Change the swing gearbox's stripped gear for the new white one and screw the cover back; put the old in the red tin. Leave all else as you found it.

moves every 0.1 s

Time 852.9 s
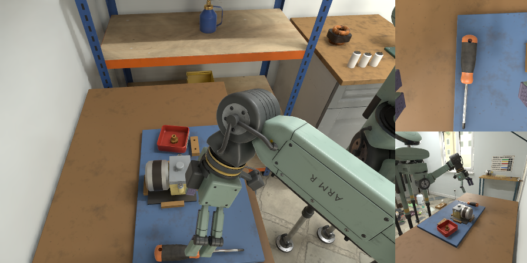C547 R501616301467592478488518598120e587576255

hold
hold
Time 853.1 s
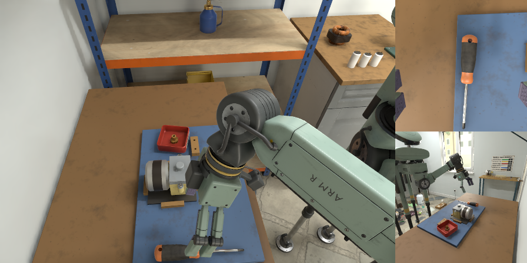C547 R501616301467592478488518598120e587576255

done
